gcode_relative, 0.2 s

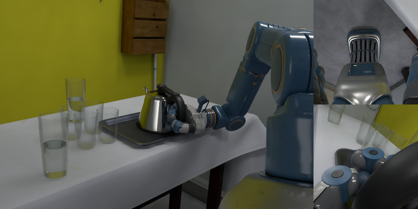R 223 -611 59, 94 35 0, 32 -87 37, 0, tips 0 8 95, 20 -6 103, -20 -7 104. L 514 -47 361, 0 0 -100, 0 -100 0, 115, tips 0 72 116, 15 -71 117, -15 -71 117. Camera 276 328 387, -2 -96 -28, -100 0 5

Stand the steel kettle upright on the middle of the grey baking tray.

T1 G91 G1 X-5.6 Y1.6 Z-1.3 A6.1 B2.4 C0.2 S0.0
T1 M100 (thumb) 0.0 -2.4 0.8
T1 M100 (index) 0.5 2.7 0.8
T1 M100 (middle) -0.7 3.0 2.0
